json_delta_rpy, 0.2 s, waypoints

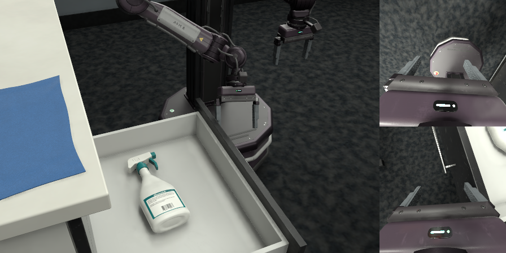R 417 -133 88, 55 -18 -81, -20 -98 9, 108. L 255 151 187, 0 0 -100, 0 -100 0, 110. Camera 1196 -598 804, -72 28 -63, 37 93 0

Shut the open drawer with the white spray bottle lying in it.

{"right": {"position": {"x": 0.5, "y": -102.4, "z": -4.7}, "rotation": {"roll": -4.4, "pitch": 0.0, "yaw": -0.6}, "grip": 1.00}, "left": {"position": {"x": -0.1, "y": -1.4, "z": 0.4}, "rotation": {"roll": 0.1, "pitch": -0.1, "yaw": 0.0}}}
